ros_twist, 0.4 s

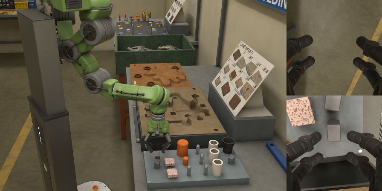R 208 -455 88, 0 -1 -100, -80 60 0, 36, tips 18 -26 147, 18 26 146, -18 26 146, -18 -26 146. L 201 560 196, 0 0 -100, -95 32 0, 63, tips 18 39 147, 18 -39 147, -18 -39 147, -18 39 147. Base. Camera -475 -1366 891, 50 75 -43, 83 -56 0

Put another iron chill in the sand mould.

right_twist: {linear: {x: 0.002, y: 0.002, z: -0.040}, angular: {x: 0.01, y: -0.02, z: 0.03}}
right_gripper: {position: 0.030}
right_thumb: {thumb_x: 0.000, thumb_y: -0.006, thumb_z: 0.004}
right_index: {index_x: 0.000, index_y: 0.007, index_z: 0.005}
right_middle: {middle_x: 0.000, middle_y: 0.008, middle_z: 0.005}
right_ring: {ring_x: 0.000, ring_y: -0.008, ring_z: 0.006}
left_twist: {linear: {x: 0.000, y: 0.000, z: 0.000}, angular: {x: 0.00, y: 0.00, z: 0.00}}
left_gripper: {position: 0.063}
left_thumb: {thumb_x: 0.000, thumb_y: 0.000, thumb_z: 0.000}
left_index: {index_x: 0.000, index_y: 0.000, index_z: 0.000}
left_middle: {middle_x: 0.000, middle_y: 0.000, middle_z: 0.000}
left_ring: {ring_x: 0.000, ring_y: 0.000, ring_z: 0.000}
cmd_vel: {linear: {x: 0.000, y: 0.000}, angular: {z: 0.000}}
